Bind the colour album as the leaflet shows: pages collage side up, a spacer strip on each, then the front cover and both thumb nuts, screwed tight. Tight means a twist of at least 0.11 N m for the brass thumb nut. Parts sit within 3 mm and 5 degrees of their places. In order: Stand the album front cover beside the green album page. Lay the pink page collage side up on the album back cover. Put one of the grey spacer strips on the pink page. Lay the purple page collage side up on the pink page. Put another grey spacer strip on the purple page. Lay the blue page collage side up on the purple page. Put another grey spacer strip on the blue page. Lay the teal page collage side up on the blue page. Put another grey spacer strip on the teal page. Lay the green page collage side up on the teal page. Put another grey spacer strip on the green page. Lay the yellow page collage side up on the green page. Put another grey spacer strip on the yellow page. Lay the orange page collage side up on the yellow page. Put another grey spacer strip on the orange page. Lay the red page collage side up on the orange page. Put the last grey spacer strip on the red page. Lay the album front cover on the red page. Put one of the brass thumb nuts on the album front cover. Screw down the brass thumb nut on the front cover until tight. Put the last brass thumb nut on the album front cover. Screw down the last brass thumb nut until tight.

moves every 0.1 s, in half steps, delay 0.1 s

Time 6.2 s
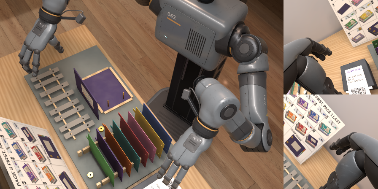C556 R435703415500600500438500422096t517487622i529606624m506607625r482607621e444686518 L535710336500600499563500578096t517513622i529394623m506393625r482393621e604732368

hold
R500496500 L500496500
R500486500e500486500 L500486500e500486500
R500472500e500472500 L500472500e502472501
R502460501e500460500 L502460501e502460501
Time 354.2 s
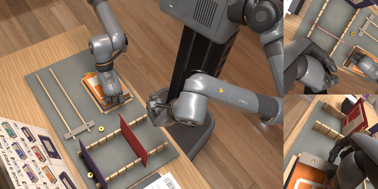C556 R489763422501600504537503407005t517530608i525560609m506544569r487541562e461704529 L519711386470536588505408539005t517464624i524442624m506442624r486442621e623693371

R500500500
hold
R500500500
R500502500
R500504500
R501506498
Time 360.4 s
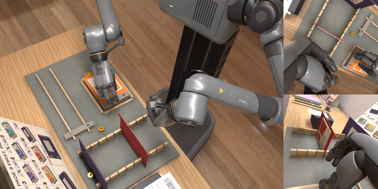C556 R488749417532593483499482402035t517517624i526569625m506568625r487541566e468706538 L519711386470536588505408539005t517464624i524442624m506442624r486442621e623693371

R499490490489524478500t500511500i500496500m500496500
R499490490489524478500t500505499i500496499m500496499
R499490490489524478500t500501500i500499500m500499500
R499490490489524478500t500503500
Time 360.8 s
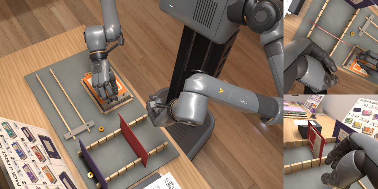C556 R488747414543585469478477405017t517529624i525562625m506562624r487541566e476711541 L519711386470536588505408539005t517464624i524442624m506442624r486442621e623693371

R499490490489524478500t501511497i500495498m500495498r500500499
R498490492489524478500t500501500i500501500m500499500r500500501
R498490492489524478500t500500501i500502500m500501500r500500501
R500490491489524478500m500503501
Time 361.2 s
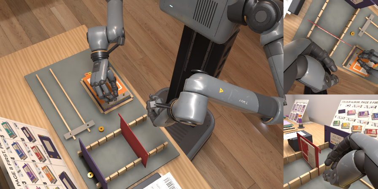C556 R488744411550573453455475414010t517533623i525560624m506560624r487540566e490719543 L519711386470536588505408539005t517464624i524442624m506442624r486442621e623693371

R500490491489526478500
R500490491489526478500
R501492489489524478500
R501494489491522479500
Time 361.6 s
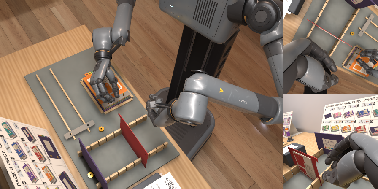C556 R488741409551562440438478425013t517532624i525562624m506562624r487541567e502723543 L519711386470536588505408539005t517464624i524442624m506442624r486442621e623693371

R502498488492520482500
R506504485492520482500
R509508484493518484500
R509510484493516484500
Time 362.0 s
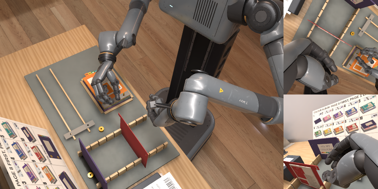C556 R488741406549550428424483437013t517532624i525562624m506562624r487541567e517728538 L519711386470536588505408539005t517464624i524442624m506442624r486442621e623693371

R507512483493516484500e552504474
R506512481494516485500e546502476
R508510482494516487500e546502476
R509510484494516487500
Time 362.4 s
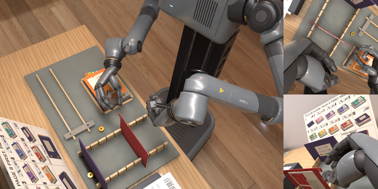C556 R490743401544539419415490448013t517532624i525562624m506562624r487541567e531729532 L519711386470536588505408539005t517464624i524442624m506442624r486442621e623693371

R507508488494512490500
R505506491497506494500
R502502497499504497500
hold
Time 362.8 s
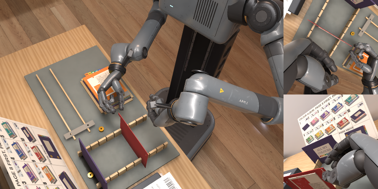C556 R491744399541534415411494455013t517532624i525562624m506562624r487541567e537729528 L519711386470536588505408539005t517464624i524442624m506442624r486442621e623693371

hold
R500500500
hold
R501502498
R503502495
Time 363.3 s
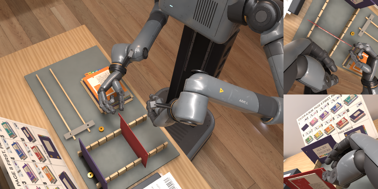C556 R491744399540534415410495456013t517532624i525562624m506562624r487541567e538729528 L519711386470536588505408539005t517464624i524442624m506442624r486442621e623693371

R505504491
R505506487
R507506483
R509506484
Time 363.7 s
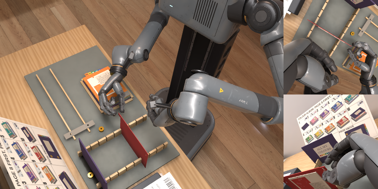C556 R492745397540534415410495456013t517532624i525562624m506562624r487541567e538729526 L519711386470536588505408539005t517464624i524442624m506442624r486442621e623693371

R509506484
R507504483
R506506485e493504492
R508506486e491504495
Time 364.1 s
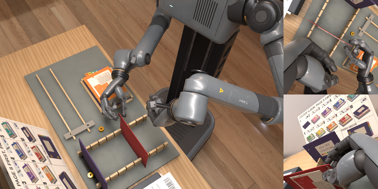C556 R494746393540534415410495456013t517532624i525562624m506562624r487541567e539730522 L519711386470536588505408539005t517464624i524442624m506442624r486442621e623693371

R507504488e494502494
R505502491
R503502495
hold
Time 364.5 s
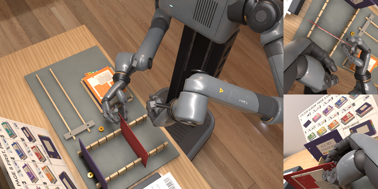C556 R495747391540534415410495456013t517532624i525562624m506562624r487541567e539730521 L519711386470536588505408539005t517464624i524442624m506442624r486442621e623693371

hold
hold
Rt500506499i500497500m500496500
Ri500496500m500495500
Rt500506500i500496500m500495500
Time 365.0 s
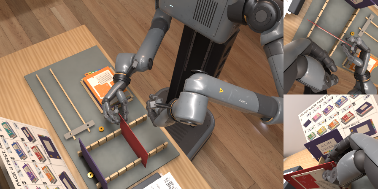C556 R495748390540534415410495456007t517536623i525560624m506559625r487541567e539730521 L519711386470536588505408539005t517464624i524442624m506442624r486442621e623693371

Ri500496500m500495500
Rt500503500i500496500m500495500
Rt500504500i500496500m500495500
Rt500501500i500496500m500500499
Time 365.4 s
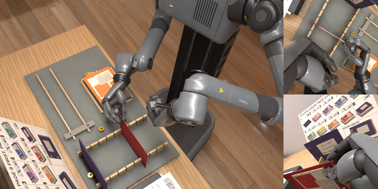C556 R495748390540534415410495456000t517539624i524556624m506555625r487541567e539730521 L519711386470536588505408539005t517464624i524442624m506442624r486442621e623693371

Rt500504498i500499499m500497498
Rt502518493i499493497m500491496r500500498
Rt504529486i499488494m500486493r500500497
Rt505533483i499485493m500484491r500500497
Ri499485493m500483490r500500497
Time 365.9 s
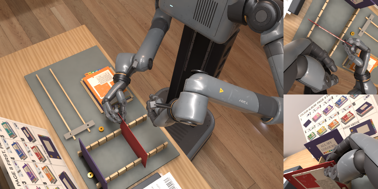C556 R495748390540534415410495456000t516542623i524554624m506553625r487541564e539730521 L519711386470536588505408539005t517464624i524442624m506442624r486442621e623693371

Rr500500497
Rt505531484r500500497
R500496500r500500497
R499490502
R499482502r500501497
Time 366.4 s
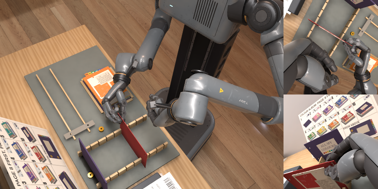C556 R495747390540534415410495456000t516542623i524554624m506553625r487541560e539730521 L519711386470536588505408539005t517464624i524442624m506442624r486442621e623693371

R499476502e493502505
R500472500e489502507
R502472501t506531484r500501499
R502470501
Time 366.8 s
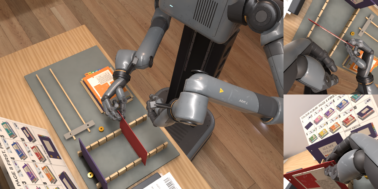C556 R495742391540534415410495456000t516542623i524554624m506553625r487542558e538730522 L519711386470536588505408539005t517464624i524442624m506442624r486442621e623693371

R500470500
R500468500499500497500e489504503
R494468506502500497500e473506512
R484474521507498492500e457506524
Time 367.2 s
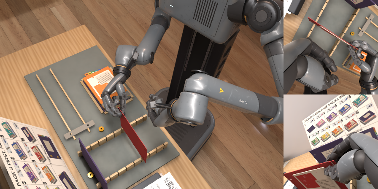C556 R495735391540534415410496456000t517542623i524554624m506553624r486542557e536731522 L519712386470536588505408539005t517464624i524442624m506442624r486442621e623693371

R473482535510498487500e437504538
R461490552515496481500e412498554
R451494562520496477500e407488558
R446496566521496475500e415478557
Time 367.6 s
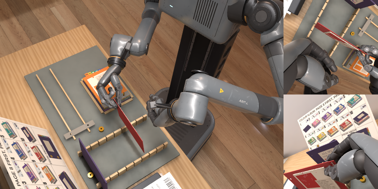C556 R488732400546537419412510454000t517542623i524554624m506553624r486542557e519730533 L519711386470536588505408539005t517464624i524442624m506442624r486442621e623693371

R447498569522496473500
R449496570524496474500
R450496568523496476500
R451498566521496475500
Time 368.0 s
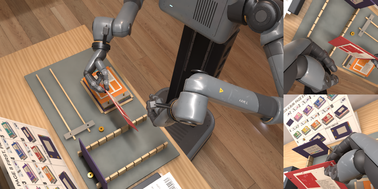C556 R477731415555540427417534456000t517542623i524554624m506553624r486542557e504723544 L519711386470536588505408539005t517464624i524442624m506442624r486442621e623693371

R456502562522498473500
R461508556524498474500
R468514548524500474500
R475520541521504475500
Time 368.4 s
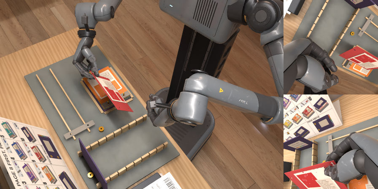C556 R469732427563540433425554461000t517542623i524554624m506553624r486542557e497717549 L519711386470536588505408539005t517464624i524442624m506442624r486442621e623693371

R481522533521504475500
R482524531523504476500
R484522532523506476500
R484524532524506474500
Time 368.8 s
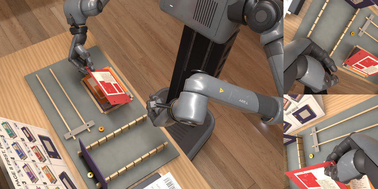C556 R465737435568538438436572474000t517542623i524554624m506553624r486542557e493714551 L519711386470536588505408539005t517464624i524442624m506442624r486442621e623693371

R487524532524504474500
R484524532523504476500
R485522531521506475500
R485522531521506475500
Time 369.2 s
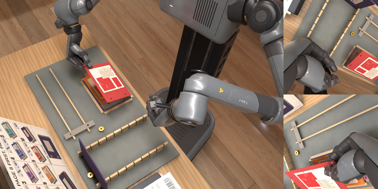C556 R461743443573534441452588492000t517542623i524554624m506553624r486542557e488712550 L519711386470536588505408539005t517464624i524442624m506442624r486442621e623693371

R486522524521504475500
R491524516520504477500
R496526507519504479500
R499524502518504480500
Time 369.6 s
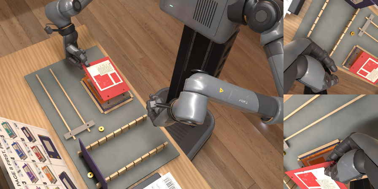C556 R459748447577529443469595508000t517542623i524554624m506553624r486542557e483711548 L519711386470536588505408539005t517464624i524442624m506442624r486442621e623693371

R498520499514502483500
R500514500510502487500
R499508502507502492500
hold
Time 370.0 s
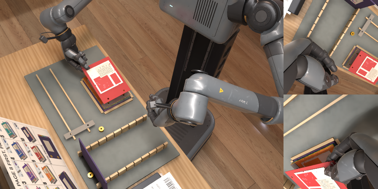C556 R459751447579526444480597517000t517542623i524554624m506553624r486542557e480712545 L519711386470536588505408539005t517464624i524442624m506442624r486442621e623693371

R500500500
hold
hold
R500502500
R500504500498498503500
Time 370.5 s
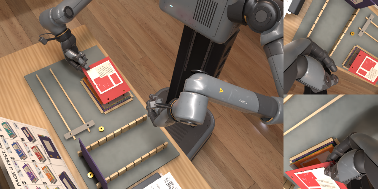C556 R458752448579526444481597518000t517542623i524554624m506553624r486542557e480712545 L519711386470536588505408539005t517464624i524442624m506442624r486442621e623693371

R502508501497498505500
R502508501497500505500i499484493
R502508501497500505500
hold
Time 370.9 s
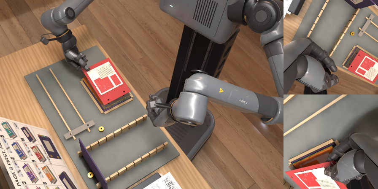C556 R459753448578527444478596516000t517542623i524554624m506553624r486542557e481712545 L519711386470536588505408539005t517464624i524442624m506442624r486442621e623693371

R500502500499500502500
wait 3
R500500500
hold
R498500499
hold
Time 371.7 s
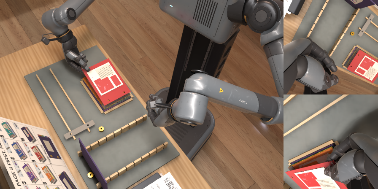C556 R459754448578528444476596515000t517542623i524554624m506553624r486542557e481712546 L519711386470536588505408539005t517464624i524442624m506442624r486442621e623693371

hold
hold
R500502500
hold
R500504500
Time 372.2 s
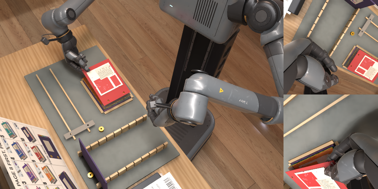C556 R458754447578528444476596515000t517542623i524554624m506553624r486542557e481712545 L519711386470536588505408539005t517464624i524442624m506442624r486442621e623693371

R500506500
R500506500
R500504500
R500504500
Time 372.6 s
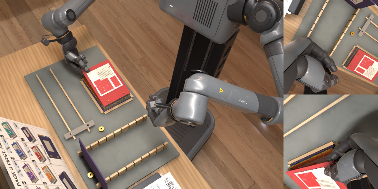C556 R458755447578528444476596515000t517542623i524554624m506553624r486542557e481712545 L519711386470536588505408539005t517464624i524442624m506442624r486442621e623693371

R500506500
hold
R500502500
hold
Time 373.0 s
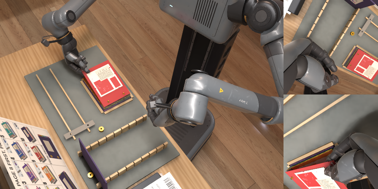C556 R458756447578528444476596515000t517542623i524554624m506553624r486542557e481712545 L519711386470536588505408539005t517464624i524442624m506442624r486442621e623693371

Rt506530484i499483492
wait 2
R502500501
R502500501499500502500
R502500504
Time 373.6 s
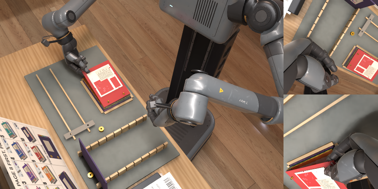C556 R458756447578528444476596515000t517542623i524554624m506553624r486542557e481712545 L519711386470536588505408539005t517464624i524442624m506442624r486442621e623693371

R502500504501502503500
R502500501
R500500500500500500500
hold
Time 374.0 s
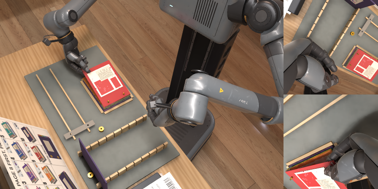C556 R459757448577529443475596516000t517542623i524554624m506553624r486542557e482712546 L519711386470536588505408539005t517464624i524442624m506442624r486442621e623693371

hold
Rt503516494i499491497m500492496
Rt499500500i500499500m500499500
Rt500499500i500501500m500501500
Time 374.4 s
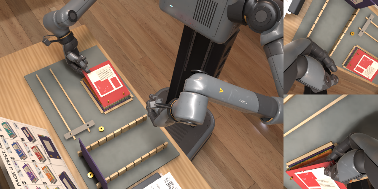C556 R459757448577529444475596515000t517541623i524554625m506553625r486542557e482712546 L519711386470536588505408539005t517464624i524442624m506442624r486442621e623693371

Rt500499500i500502500m500502500
Rt500497500i500503500m500503500
Rt500496500i500503500m500503500
Rt500492500i501507500m500507500r500499504
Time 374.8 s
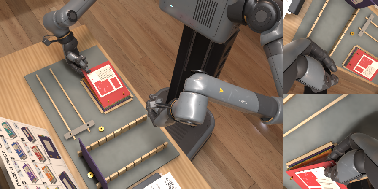C556 R459757448577529444475596515001t517539623i524557624m506555624r486542557e482712546 L519711386470536588505408539005t517464624i524442624m506442624r486442621e623693371

Rr500499505
Rr500499505
Rt500497500m500502500r500499505
Rr500499504
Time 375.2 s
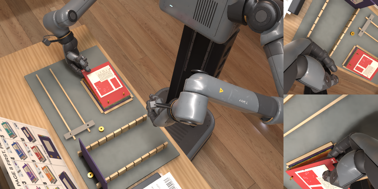C556 R459757448577529444475596515013t517532623i525563624m506562624r487541563e482712546 L519711386470536588505408539005t517464624i524442624m506442624r486442621e623693371

Rr500499503
Rr500500502
hold
hold
R500500500501500503500
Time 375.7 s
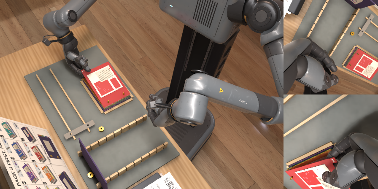C556 R459757448577529444475596515015t517531623i525563624m506562624r487540567e482712546 L519711386470536588505408539005t517464624i524442624m506442624r486442621e623693371

R502500501504500505500
R502500501507500508500
R500500500506500510500
R498500499507500511500
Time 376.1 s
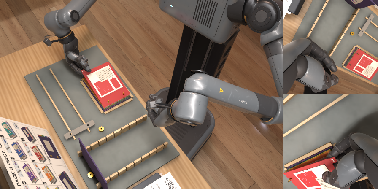C556 R459757448575536445470593519015t517531623i525563624m506562624r487540567e482711546 L519711386470536588505408539005t517464624i524442624m506442624r486442621e623693371

R500502500507500511500
R500502500507500511500i500499500
R500502500507500511500
R500500500507500511500
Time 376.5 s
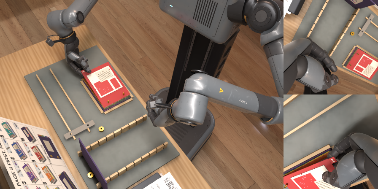C556 R458758448572544447463590524015t517531623i525563624m506562624r487540567e481710547 L519711386470536588505408539005t517464624i524442624m506442624r486442621e623693371

R502500501507500511500
R499500502508500509500
R498500503507500508500
R495500509504500505500
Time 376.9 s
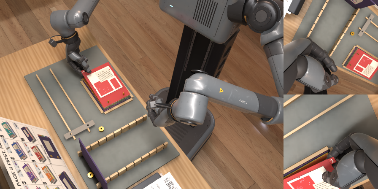C556 R458758448568553450456585529014t517531623i525563624m506562624r487540567e479709547 L519711386470536588505408539005t517464624i524442624m506442624r486442621e623693371

R495500513503500502500
R492500514
R489502515
R489506515
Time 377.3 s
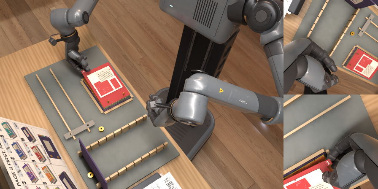C556 R457758451568554451455584530014t517531623i525563624m506562624r487540567e479708548 L519711386470536588505408539005t517464624i524442624m506442624r486442621e623693371

R492506514
R492506514
R490506513
R490506513
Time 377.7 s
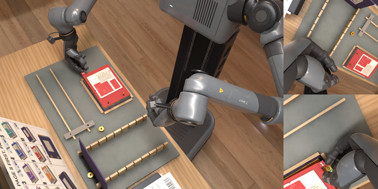C556 R454760454568554451455584530014t517531623i525563624m506562624r487540567e480707550 L519711386470536588505408539005t517464624i524442624m506442624r486442621e623693371

R492504514
R489496519
R485488522
R487486518
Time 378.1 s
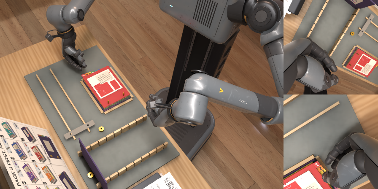C556 R452759458568554451455584531014t517531623i525563624m506562624r487540567e481706551 L519711386470536588505408539005t517464624i524442624m506442624r486442621e623693371

R490486513
R494492506
hold
R500500500
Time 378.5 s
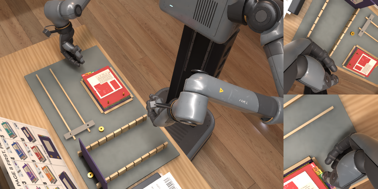C556 R450757460568554451455584530014t517531623i525563624m506562624r487540567e481705553 L519711386470536588505408539005t517464624i524442624m506442624r486442621e623693371

hold
R500498500499500502500
R500498496498496503500
R501498489495490504500
R501496482494482506500
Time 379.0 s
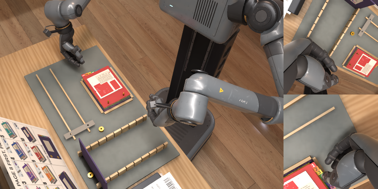C556 R451757459569555452452583527014t517531623i525563624m506562624r487540567e480705552 L519711386470536588505408539005t517464624i524442624m506442624r486442621e623693371

R500496475492476509500
R500496468490472513500
R501494466489472515500
R504494465488470514500
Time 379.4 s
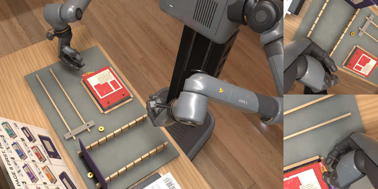C556 R451756454572558461443581514014t517531623i525563624m506562624r487540567e477705550 L519711386470536588505408539005t517464624i524442624m506442624r486442621e623693371

R504494465489470512500
R501494466490470513500
R501492466489470515500
R501492466488470514500
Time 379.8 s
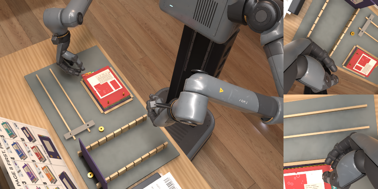C556 R451755447574562473434575493014t517531623i525563624m506562624r487540567e473705545 L519711386470536588505408539005t517464624i524442624m506442624r486442621e623693371

R501494466489472512500
R503494467489472512500
R504494468488470514500
R504494468489470515500
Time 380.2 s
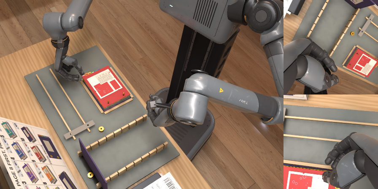C556 R452754440572567484431567472014t517531623i525563624m506562624r487540567e469706540 L519711386470536588505408539005t517464624i524442624m506442624r486442621e623693371

R504492465489470515500
R504492465489470512500
R504494465489470512500
R503492467488472514500
